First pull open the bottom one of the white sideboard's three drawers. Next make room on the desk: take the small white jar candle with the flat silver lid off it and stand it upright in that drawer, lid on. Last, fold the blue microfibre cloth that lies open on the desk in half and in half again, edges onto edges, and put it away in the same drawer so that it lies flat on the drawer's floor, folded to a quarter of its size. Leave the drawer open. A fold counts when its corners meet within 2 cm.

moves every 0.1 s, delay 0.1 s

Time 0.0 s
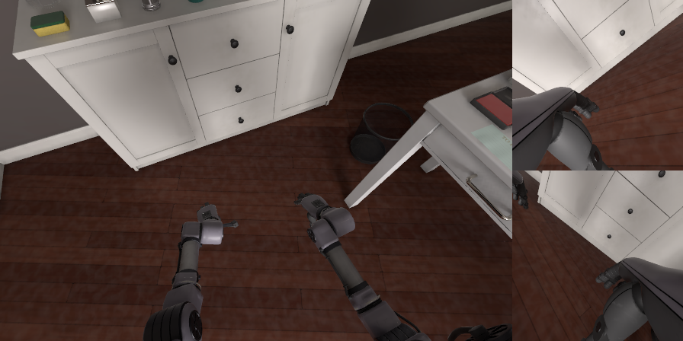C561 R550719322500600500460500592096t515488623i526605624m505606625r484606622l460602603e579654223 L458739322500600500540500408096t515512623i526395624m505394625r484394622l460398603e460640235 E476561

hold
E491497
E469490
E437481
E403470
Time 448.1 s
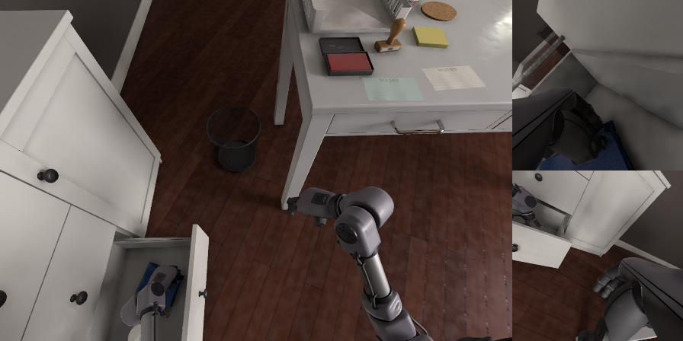C562 R537665300500600500413500550060t515509625i524584625m505584625r489540566l473537560e580654222 L420753262496600495474494404001t516458622i522441625m505443624r488458556l472460551e448655189 E480562

L500498500501501500500t501490497m500506498
L500496500502501500500i499508497
L500494500503500499500t501490496
L500493500504500499500t501489496i499509497m500506497
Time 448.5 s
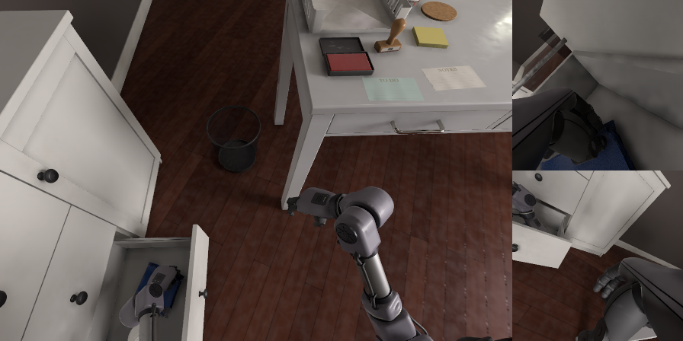C562 R537665300500600500413500550060t515509625i524584625m505584625r489540566l473537560e580654222 L420752262496600496473496404000t516458622i522441625m505444624r488457555l472460551e448655188 E480562

L501493501504500499500
L501494503504500499500
L502496503504500499500
L502498503503500499500
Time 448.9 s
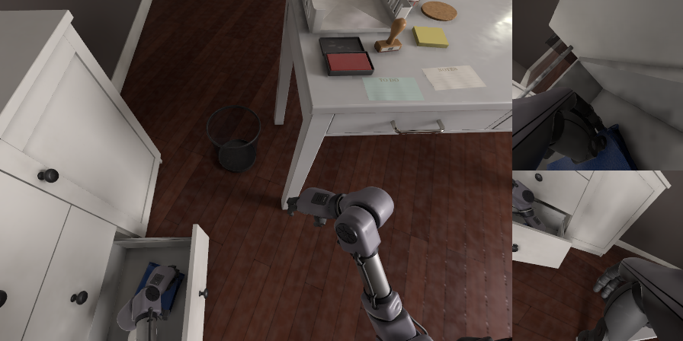C562 R537665300500600500413500550060t515509625i524584625m505584625r489540566l473537560e580654222 L420749263498600502473501404000t516457622i521441625m505444624r488457555l472460551e448654185 E480562

L501499501502500499500
hold
hold
hold
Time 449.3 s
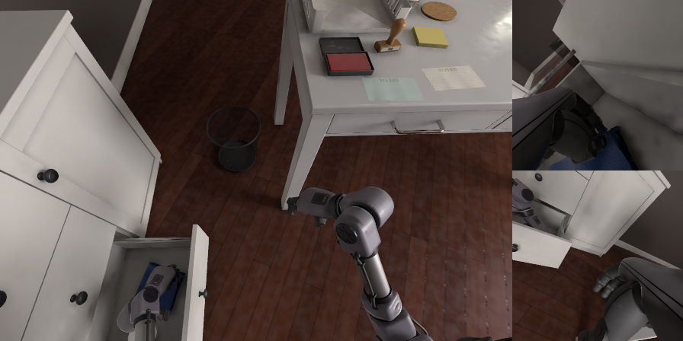C562 R537665300500600500413500550060t515509625i524584625m505584625r489540566l473537560e580654222 L420749264499600506473505404000t516457622i522441625m505444624r488457555l472460551e447654184 E480562

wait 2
L500501500
L499502499499500500500
L498503497497500501500
L497504496496500501500
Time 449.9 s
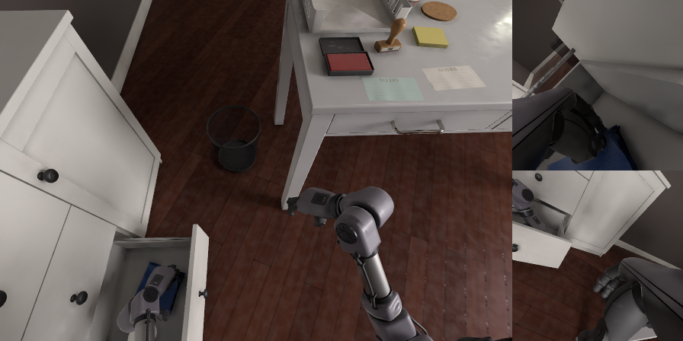C562 R537665300500600500413500550060t515509625i524584625m505584625r489540566l473537560e580654222 L420749264499600505473504404000t516457622i522441625m505444624r488457555l472460551e447654184 E480562

L498505496497500501500
L498505496497500501500
L498504496497500501500
L498504496497500501500
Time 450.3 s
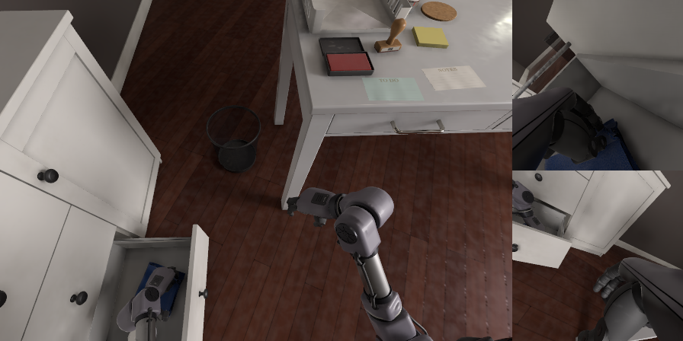C562 R537665300500600500413500550060t515509625i524584625m505584625r489540566l473537560e580654222 L419751262498600500473500404000t516457622i521441625m505444624r488457555l472460551e447654185 E480562

L498503497
L499502498
hold
L500501499
hold
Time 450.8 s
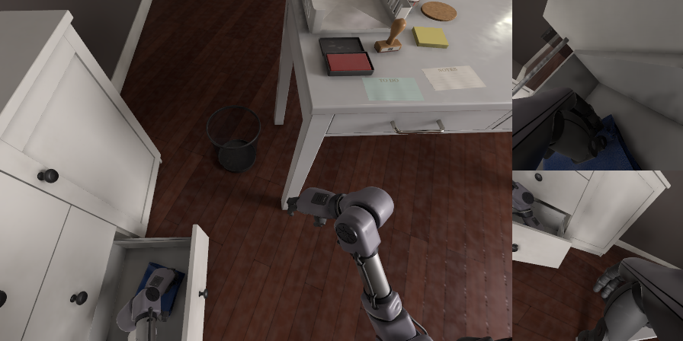C562 R537665300500600500413500550060t515509625i524584625m505584625r489540566l473537560e580654222 L418752260497600498473497404000t516457622i521441625m505444624r488457555l472460551e447654186 E480562

hold
L500500500501500500500t501490496
L500500500503500499500t501491497m500506498
L500500499506500498500t500495498i499507498m500504498r500501502l500501502
L500499499508500497500t500502500i500502499m500499500r500501505l500501504
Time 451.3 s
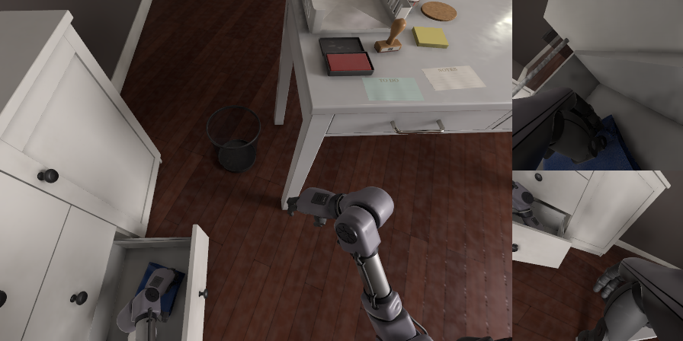C562 R537665300500600500413500550060t515509625i524584625m505584625r489540566l473537560e580654222 L419752261497600500473499404000t516458623i521441625m505444624r488457555l472460551e447654185 E480562

L500499500510500497500t499509502i500498500m500495501r500502509l501503506
L501500500511500497500i500499500m500496501r500502508l501502506
L500500500511500497500t500511501i500495500m500494500r500501505l500501505
L500499500511501497500t500506501i500499500m500498500r500500502
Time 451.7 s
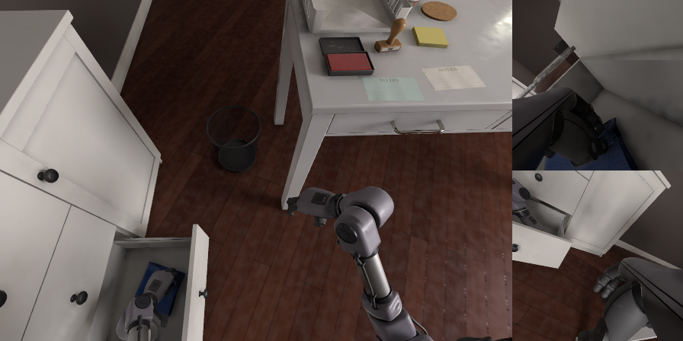C562 R537665300500600500413500550060t515509625i524584625m505584625r489540566l473537560e580654222 L419752261501599513473513405009t515464624i522440625m505441625r489460564l473463557e443654182 E480562

L500499501511501497500t500504500i500497500m500497500r500500501
L500499501510500497500
L500499501507500497500i500498500
L500499500505500498500
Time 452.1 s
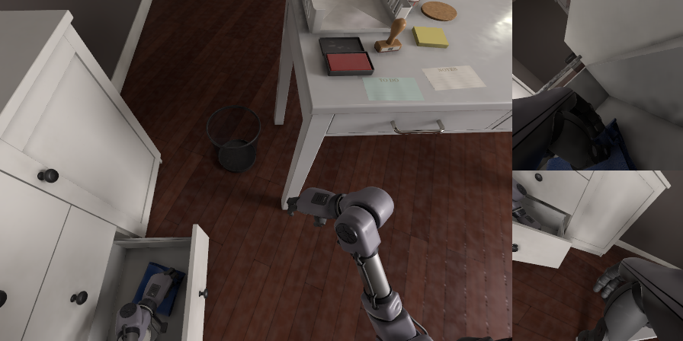C562 R537665300500600500413500550060t515509625i524584625m505584625r489540566l473537560e580654222 L419752262505596527473528408018t515470624i522437625m505437625r489460566l473463559e438652181 E480562

hold
hold
hold
hold
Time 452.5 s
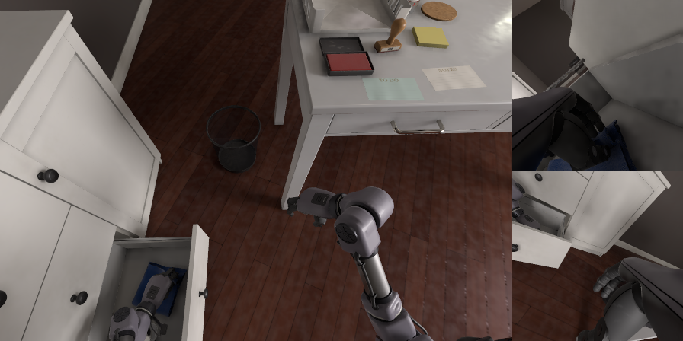C562 R537665300500600500413500550060t515509625i524584625m505584625r489540566l473537560e580654222 L419751262506595532474532409019t515471624i522436625m505436625r489460566l473463559e436652182 E480562

L501501501498500500500
L501501501496500501500t500499500i500501500m500501500
L501501502492500502500t501495499m500502499
L501500503489500503500t501491498i500504499m500504499r500500497l500500498
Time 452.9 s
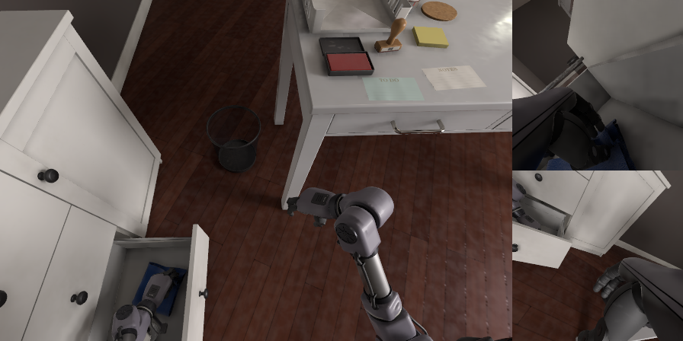C562 R537665300500600500413500550060t515509625i524584625m505584625r489540566l473537560e580654222 L419752262505596528473528408018t515470624i522437625m505437625r489460566l473463559e437652182 E480562

L501500503490500503500t501487497i500506499m500506498
L501500501493500503500t501490497r500500497l500500497
L500501498i500504499m500504499r500500497
L499500497t500495498i500504499m500503499l500500498
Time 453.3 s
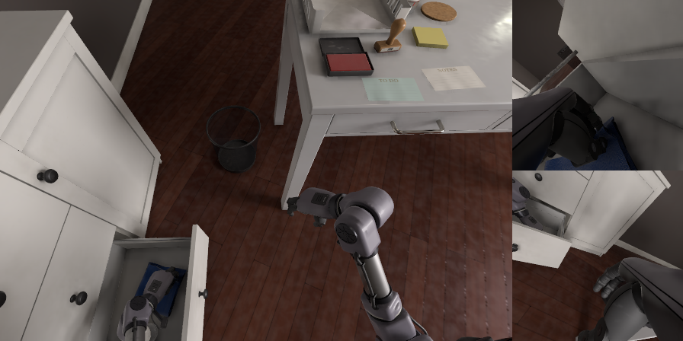C562 R537665300500600500413500550060t515509625i524584625m505584625r489540566l473537560e580654222 L419752262502599517473517405003t516460622i522441624m505442624r489460563l473463557e442653183 E480562

L498500496501499500500t500495499r500500497l500500498
L499500497r500500497l500500498
L499501498501500499500i500504499m500503500l500500498
L499500498t501494498m500503499r500499497l500499498
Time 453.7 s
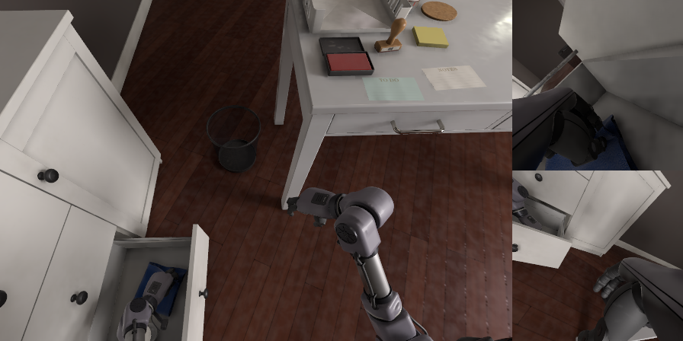C562 R537665300500600500413500550060t515509625i524584625m505584625r489540566l473537560e580654222 L419752261502599517473517405002t516459622i521442625m505443623r489460559l473463555e442653181 E480562

L499500499i500505499m500504499l500499498
L500500499
L501499500r500499499l500499499
L501497502499500501500t501493498i500505498r500498499l500499499
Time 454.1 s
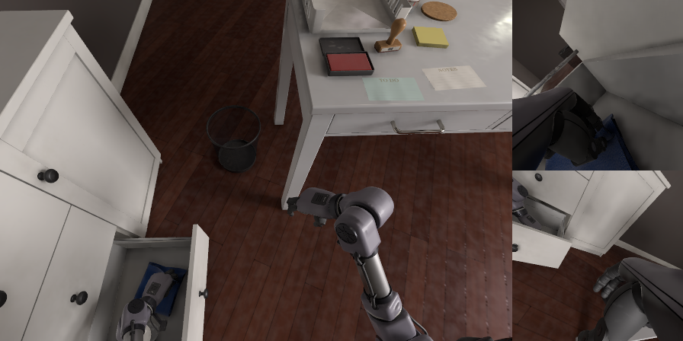C562 R537665300500600500413500550060t515509625i524584625m505584625r489540566l473537560e580654222 L419752261503598517473517405001t516459622i521442625m505444624r488459557l473462552e441653181 E480562

L502495503498500501500m500504499
L502494504498500501500l500499499
L502495505498500500500
L502496505498500500500m500504498
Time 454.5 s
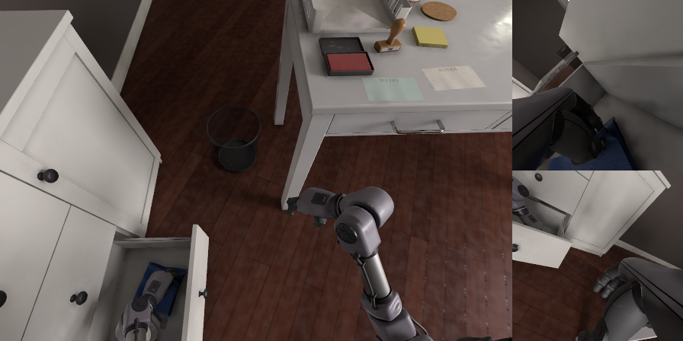C562 R537665300500600500413500550060t515509625i524584625m505584625r489540566l473537560e580654222 L419750262501599515473515405001t516459623i521442625m505444624r488457556l472461551e443653181 E480562

L502498506498500501500
L503499506498500501500
L503499505498500501500
L501499503
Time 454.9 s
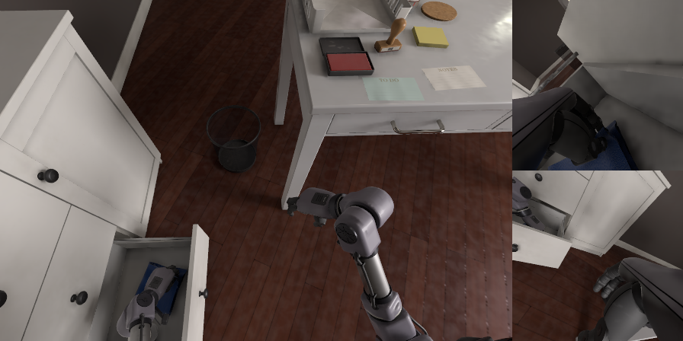C562 R537665300500600500413500550060t515509625i524584625m505584625r489540566l473537560e580654222 L420749264501599512473512405001t516459623i521442625m505445624r488457556l472460551e445654182 E480562

hold
L500500500
hold
hold
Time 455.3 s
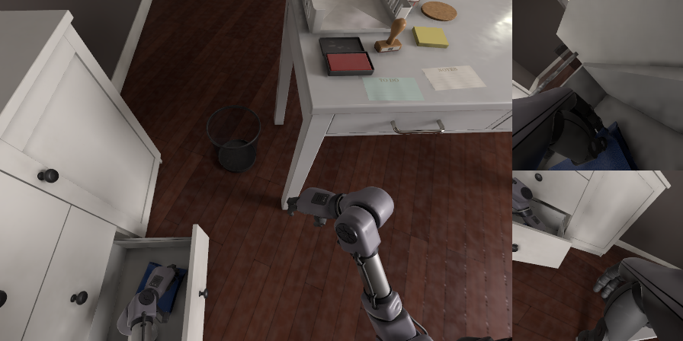C562 R537665300500600500413500550060t515509625i524584625m505584625r489540566l473537560e580654222 L420749264500599511473511404001t516459623i521442625m505445624r488457556l472460551e446654183 E480562

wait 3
L500501500t502484494i499509497m500507497r500500501
L500502500501500499500t503475488i499514495m500512494
L501504500503500499500t503475487i499515494m500512493
L500505500504500499500t503477489i499514495m500511494
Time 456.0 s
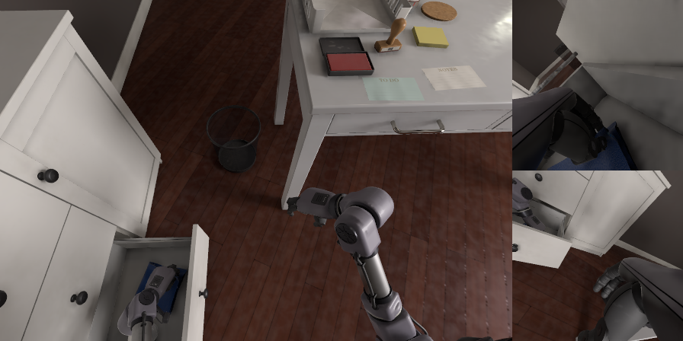C562 R537665300500600500413500550060t515509625i524584625m505584625r489540566l473537560e580654222 L421749265500599511473511404000t516459623i521443625m505445624r488457556l472460551e446654183 E480562

L500505500504500499500t502483493i499511496m500508496r500500499
L500504500503500499500t502486494i499509497m500507497
L500502501503500499500t501490497i499507498m500504498r500501502l500500502
L501501502503500499500t500499500i500502499m500499500r500501505l501502505
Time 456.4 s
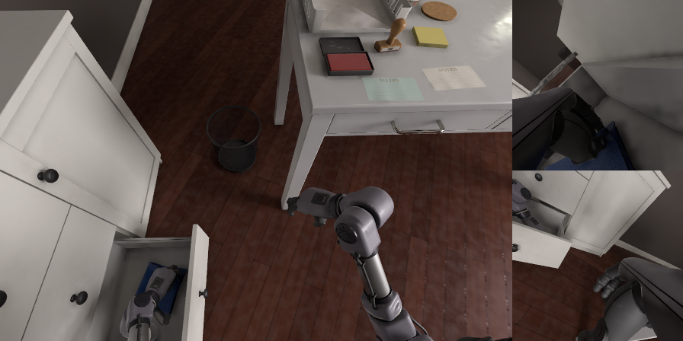C562 R537665300500600500413500550060t515509625i524584625m505584625r489540566l473537560e580654222 L421751265502599517473517405000t515458623i521443625m505445624r488457556l472460551e444654184 E480562

L501500503t500509501i500496500m500493501r500503507l501502506
L501499503502500499500t500506501i500499500m500497501r500502507l500501505
L501499503502500499500t500509501i500496500m500495500r500501505l500500504
L500499502502500500500t500504501i500498500m500498500r500500503
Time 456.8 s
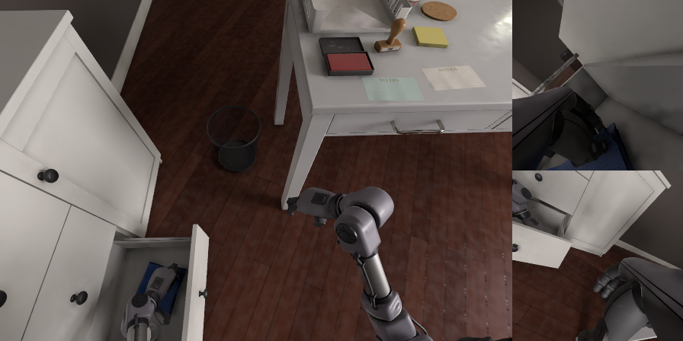C562 R537665300500600500413500550060t515509625i524584625m505584625r489540566l473537560e580654222 L421751266503598520473520406009t515464624i522440625m505441625r489460563l473462557e443654184 E480562

L500499502502500500500t500506500i500495500m500495500
L501499502502500499500t500501500i500498500m500498500
L501500503502500499500t500504500i500496500m500496500
L501499503502500500500t500501500i500499500m500498500
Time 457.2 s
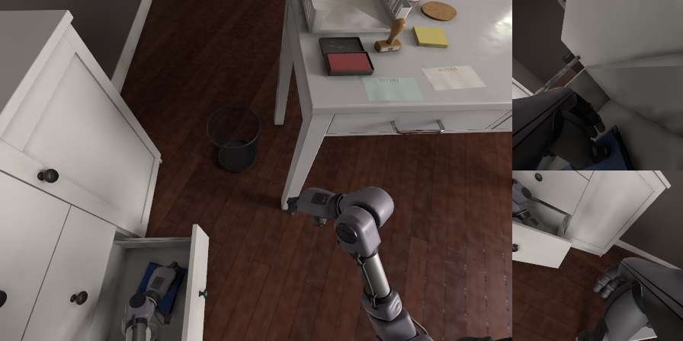C562 R537665300500600500413500550060t515509625i524584625m505584625r489540566l473537560e580654222 L421751267504597523473523406018t515470624i522437625m505437625r489460566l473462559e442654185 E480562

L501499503502500500500t500505500i500495500m500495500
L501499502t500507500i501493500m500493500
L500496502499502500500t500507500i501493500m500493500
L500491501496503501500
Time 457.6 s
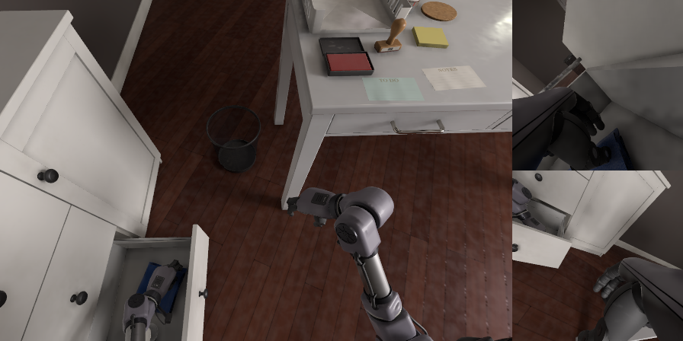C562 R537665300500600500413500550060t515509625i524584625m505584625r489540566l473537560e580654222 L422751268504597525473525407028t515475624i522432625m505431625r489460566l473462559e442653185 E480562

L499487500493505503500
L499484498490507505500
L497484497489510506500
L496487494489512507500
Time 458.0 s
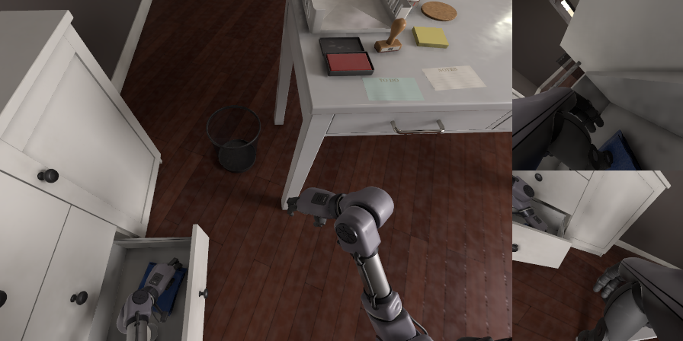C562 R537665300500600500413500550060t515509625i524584625m505584625r489540566l473537560e580654222 L421746268502599516466516407036t515479624i523427625m505427625r489460566l473462559e444654183 E480562

L494490492490514507500
L494491492490515507500
L494492492491515507500
L495493492492514506500
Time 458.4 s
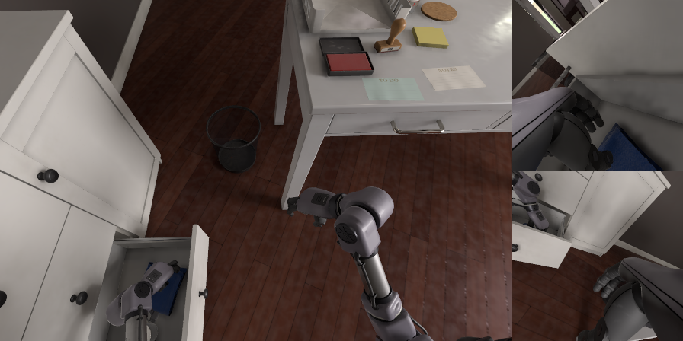C562 R537665300500600500413500550060t515509625i524584625m505584625r489540566l473537560e580654222 L419741264494600502448499415036t515479624i523427625m505427625r489460566l473462559e445654184 E480562

L496495494494511505500
L498497497496507503500
L499498498
L500499499499501500500
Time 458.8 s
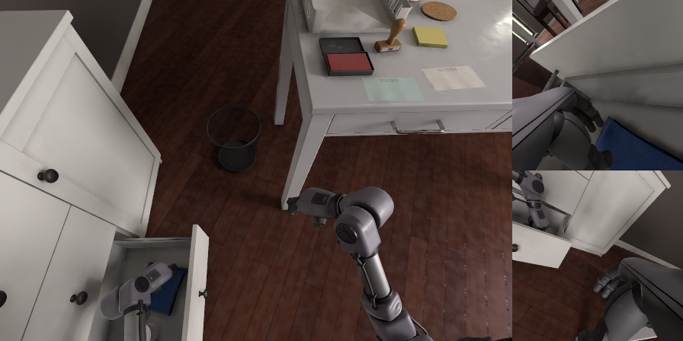C562 R537665300500600500413500550060t515509625i524584625m505584625r489540566l473537560e580654222 L417739261486599495436487425036t515479624i523427625m505427625r489460566l473462559e445654186 E480562

hold
hold
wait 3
L501500501
hold
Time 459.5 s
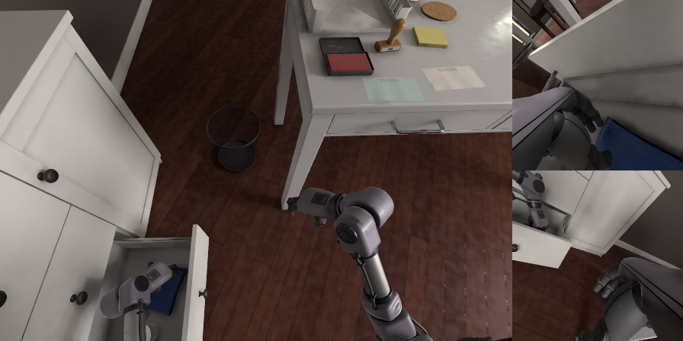C562 R537665300500600500413500550060t515509625i524584625m505584625r489540566l473537560e580654222 L417738261486599494435486425036t515479624i523427625m505427625r489460566l473462559e444654186 E480562

hold
hold
L499501498499503501500t500499500
L498502495499506501500t500493499i500503500m500503499r500500499l500500499
L498503492498511502500t500499500i500501500m500501500r500500501l500501500
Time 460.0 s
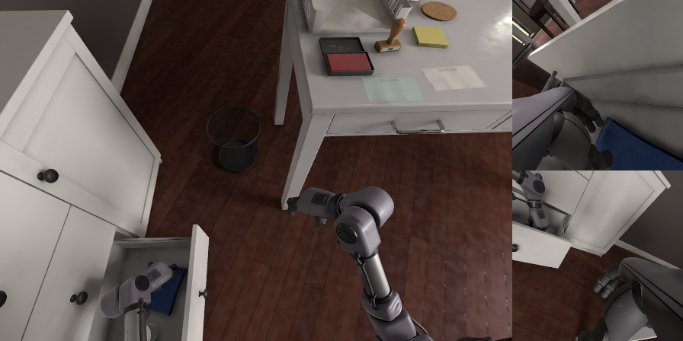C562 R537665300500600500413500550060t515509625i524584625m505584625r489540566l473537560e580654222 L417738261486599494435486425036t515479624i523427625m505427625r489460566l473462559e445654186 E480562

L497504489497515503500t500497500i500504500m500504500r500500501
L497505487496518504500i500501500m500501500r500500501
L496505486496519504500t501490498i500505499m500504499r500500498l500499499
L497504486496519504500t500501500i500501500m500501500r500500499l500499500
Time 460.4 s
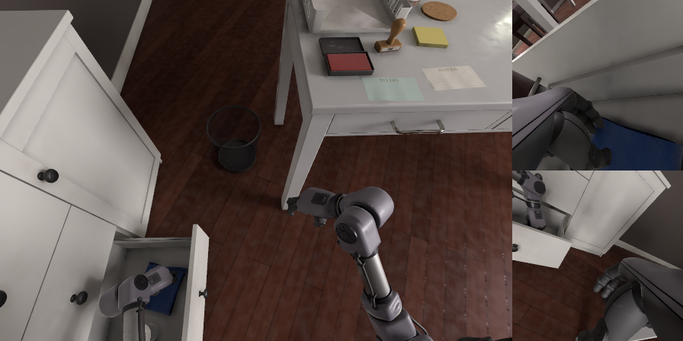C562 R537665300500600500413500550060t515509625i524584625m505584625r489540566l473537560e580654222 L416740258481598494423481438030t515475624i523430625m505430625r489460567l473463559e444654187 E480562

L496504486496519504500t500499501i500504501m500504501
L497505486496519504500t499500501i500503501r500500501l500500501
L496505486496519504500i500505500m500504500
L497505485495520505500t500497499m500502499
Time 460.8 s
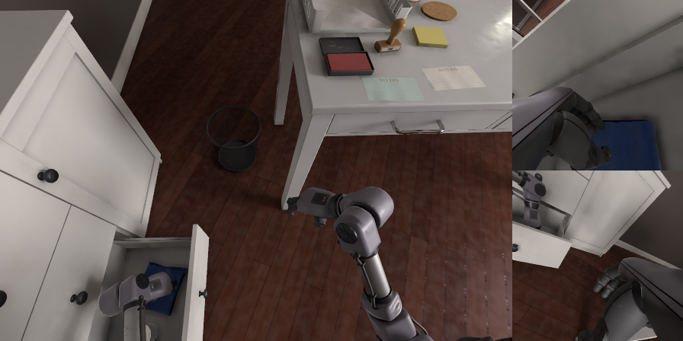C562 R537665300500600500413500550060t515509625i524584625m505584625r489540566l473537560e580654222 L414742251473596495410473466023t515472624i522434626m505434625r489460566l473462559e444654189 E480562

L497505485495520505500t501490497i499506498m500505498r500500498l500500498
L497506486496519504500t500498500i500502500m500503500r500501500l500501500
L496506486496518504500t500499500i500502500m500501500r500500501
L497508486497518503500t501489497i499506498m500505498r500499499l500500499
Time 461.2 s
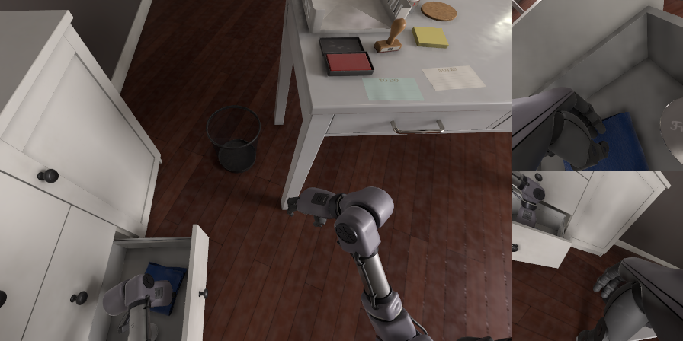C562 R537665300500600500413500550060t515509625i524584625m505584625r489540566l473537560e580654222 L412744245466594498406466494011t516465623i522440625m505438624r489460565l473462558e445654190 E480562

L498510487498517502500t500501501i500499500m500501501r500499500l500499500
L499512489498513501500t500497500i500502500m500502500r500500499
L500511493499508501500t501490496i500505498m500506498r500500498l500500498
L500509497t500504501i500498501m500499501r500500501l500500501
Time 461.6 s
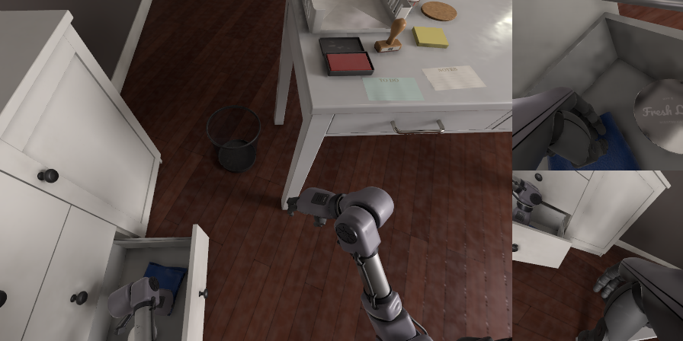C562 R537665300500600500413500550060t515509625i524584625m505584625r489540566l473537560e580654222 L411748240463593503409463517008t515463623i522441625m505440625r489460565l473462559e447654190 E480562

L499506499t499507502
L499504499l500500502
L499503498
L499501497
